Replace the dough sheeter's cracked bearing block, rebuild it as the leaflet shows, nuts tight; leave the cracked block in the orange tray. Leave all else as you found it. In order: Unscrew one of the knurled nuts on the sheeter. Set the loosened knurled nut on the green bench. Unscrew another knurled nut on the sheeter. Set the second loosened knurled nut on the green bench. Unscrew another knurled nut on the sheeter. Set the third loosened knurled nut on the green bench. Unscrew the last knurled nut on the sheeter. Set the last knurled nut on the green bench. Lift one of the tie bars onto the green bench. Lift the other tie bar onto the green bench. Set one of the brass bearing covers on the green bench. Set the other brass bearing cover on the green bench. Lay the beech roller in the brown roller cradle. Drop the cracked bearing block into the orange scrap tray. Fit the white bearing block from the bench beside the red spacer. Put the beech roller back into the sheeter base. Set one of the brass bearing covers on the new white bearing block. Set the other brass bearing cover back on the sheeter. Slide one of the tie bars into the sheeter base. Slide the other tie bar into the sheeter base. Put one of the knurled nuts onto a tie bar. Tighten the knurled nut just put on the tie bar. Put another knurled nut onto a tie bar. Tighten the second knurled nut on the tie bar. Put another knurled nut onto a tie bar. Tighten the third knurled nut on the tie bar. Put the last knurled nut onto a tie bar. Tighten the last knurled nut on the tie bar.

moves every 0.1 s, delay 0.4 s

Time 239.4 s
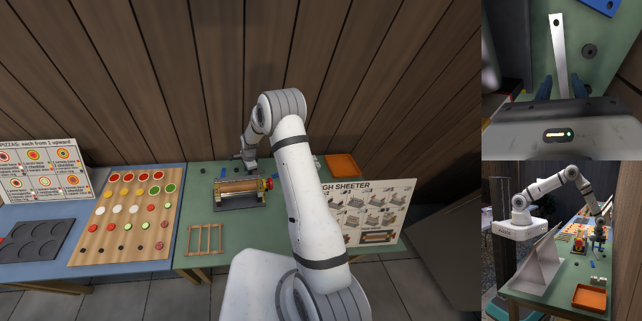C550 R508694390500600500467500595038e521562335

R482456462499507500500
R482461460499507500500
R484473465499506500500
R486486471500506500500
R491502482499505500500
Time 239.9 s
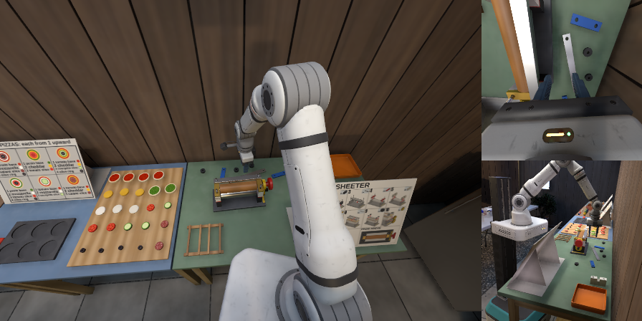C550 R501668377500600501479499598039e521542316

R495512491499504500500
R498512497
R499506500
hold
hold
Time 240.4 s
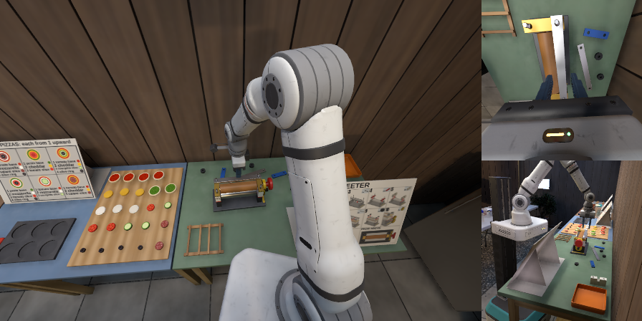C550 R495663365500600500488500599036e519535308

hold
R500505500
R501511500
R501517501
R500520501
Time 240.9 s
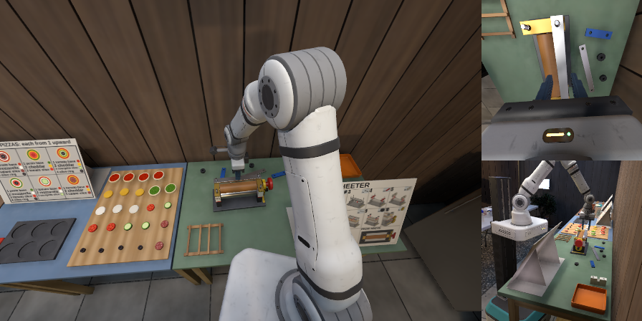C550 R495665365500600500489500599036e518536308

R500517500
R500512500501500500464
hold
hold
hold
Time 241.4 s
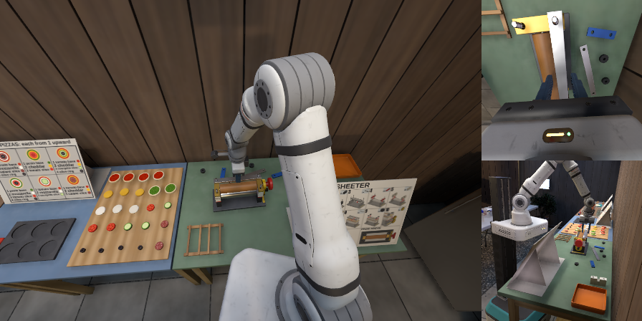C550 R495672365500600500489500599036e517540313

R500500500
hold
R500498500
R500491500
R500482499
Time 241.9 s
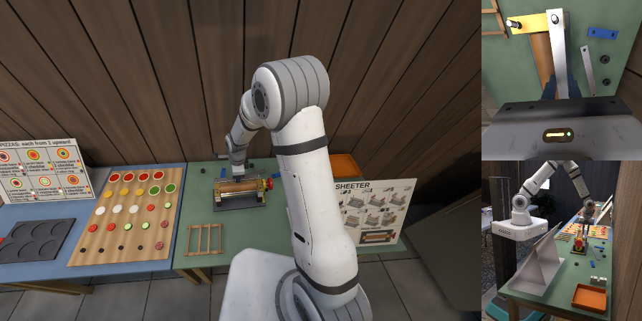C550 R495674365500600501489500599021e516541313

R500475499500498500500
R498473500500496500500
R491475504500491500500
R482481508500486500500
R467494514499482500500
R454508519499479500500
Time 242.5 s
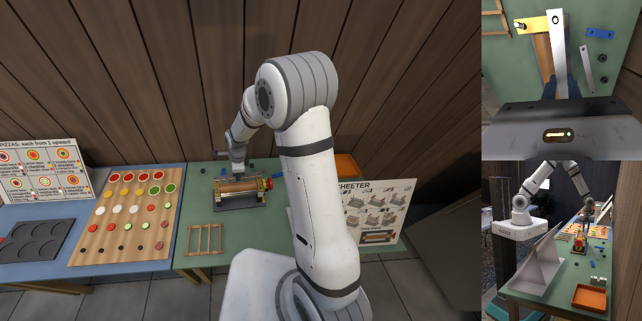C550 R495668365500600501488499599021e518538310

R446519522500477500500
R444525523501475500500
R447532521501474501500
R452541520500472501500
R462551516500471501500
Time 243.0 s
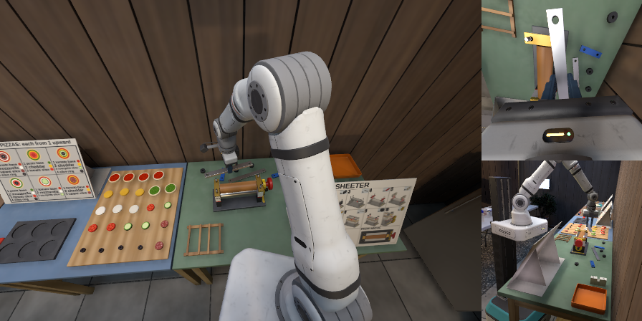C550 R483662370500600500464500593021e513539310

R472557512500472500500
R483556507501475500500
R491550505501480501500
R497536502501487501500
R500524501500493501500
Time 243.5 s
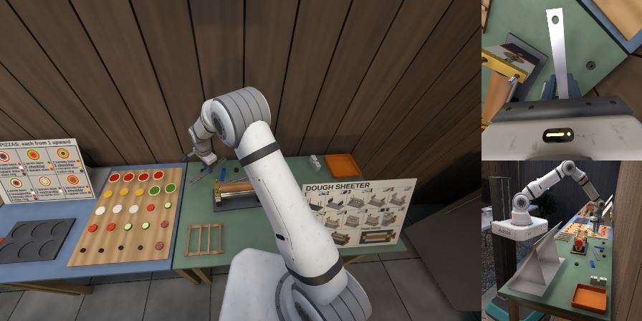C550 R459680380500600500426501567021e496560322

R500514500500497500500
R501510500
R500505500
hold
hold
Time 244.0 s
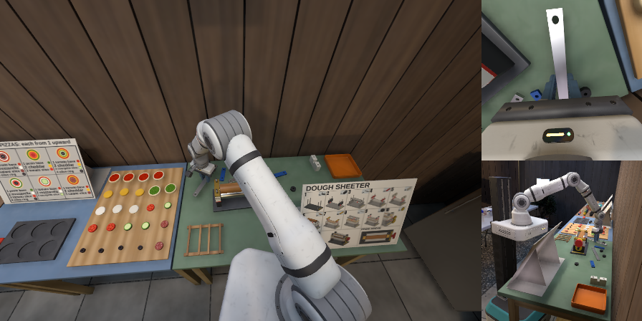C550 R453702383500600500409500541021e490577330

R500500499500500500517
hold
R500500500
hold
R500496500
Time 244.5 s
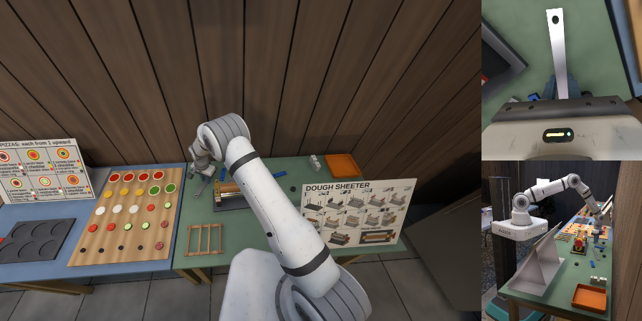C550 R453704383500600500409500541021e489578330

R500489500500501500500
R500479500500504500500
R500470500500510500500
R500459499500516500500
R501448498500522500500
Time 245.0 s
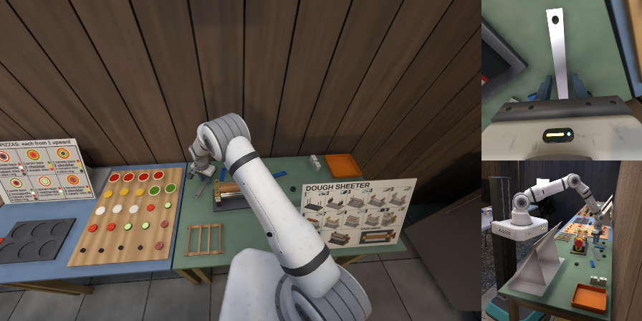C550 R453704383500600500409500541038e490577329

R504442494500526500500
R508444489500528500500
R513451482500528500540
R517460475500528500540
R520470470499526500540
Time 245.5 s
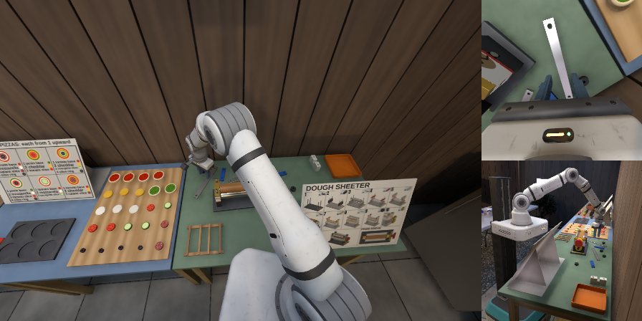C550 R454687382500600500419500559038e492567325

R522479468499524500540
R522487468499521499540
R522492469500518499539
R520500471500515500500
R518509475500513500500
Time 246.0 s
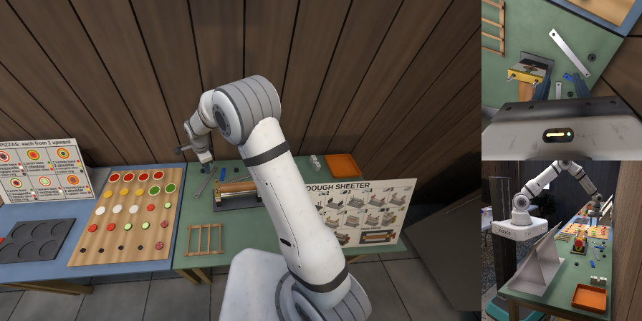C550 R461664371500600500459499591054e502544311

R513516482499509500500
R506517491
R502514497500501500500
R501507499
hold
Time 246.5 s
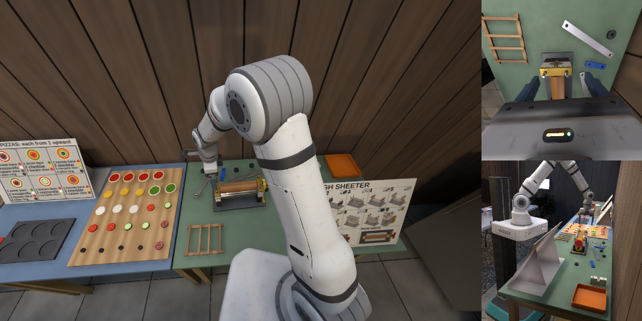C550 R471663357500600501487499599098e507537304

hold
hold
hold
R500505500
R500511500
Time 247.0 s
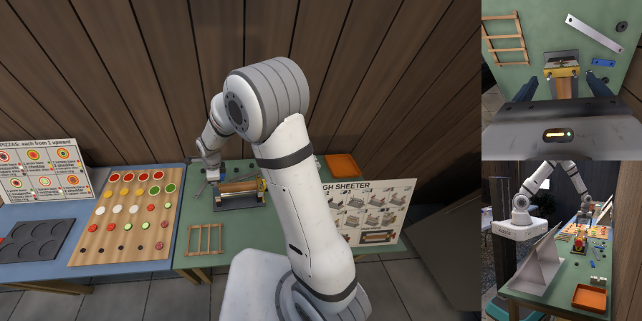C550 R472668355500600500489500599098e506538305

R500518500
R500520500
R500517500
R500511500500500500460
R500505500500500500460
R500501500500500500460
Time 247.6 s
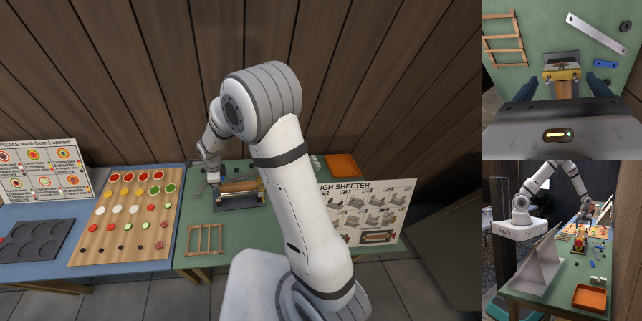C550 R472674355500600500489500599098e504542308

hold
hold
hold
hold
R500500500500500500460
R500500500500500500490
